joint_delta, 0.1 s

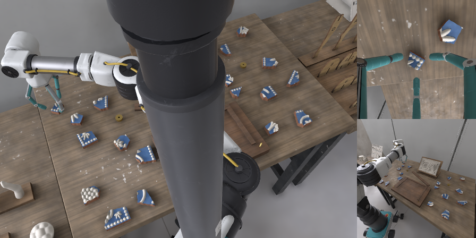R joints 101 19 -96 49 97 -88 -83, 791 -212 42, -1 1 -100, -38 93 1, 63, tips 0 -39 199, 32 19 199, -32 19 199. Torso joints 256. Base. Camera 15 95 997, 30 -45 -84, -83 -56 0

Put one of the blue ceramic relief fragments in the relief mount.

R485502500502493513500501t500501500i501500500m499501500 B500500500
